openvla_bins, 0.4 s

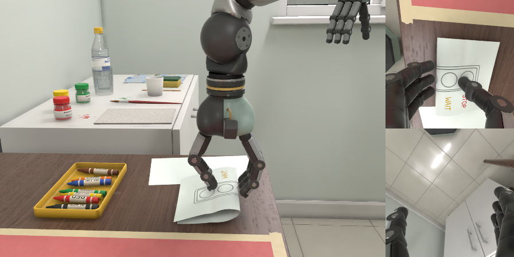R 425 -247 1063, 2 96 29, -76 21 -62, 126, tips 0 -75 145, 23 74 147, 0 74 147, -23 74 147. L 54 88 664, 2 96 29, -100 0 7, 35, tips 0 22 144, 23 -31 146, 0 -31 146, -23 -30 146. Camera 1088, -1 -96 -29

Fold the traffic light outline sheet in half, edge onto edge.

128 128 128 128 128 128 255 128 128 128 128 128 128 128 128 128 128 128 128 128 122 126 128 128 128 106 128 140 128 128 124 128 128 123 128 128 123 128
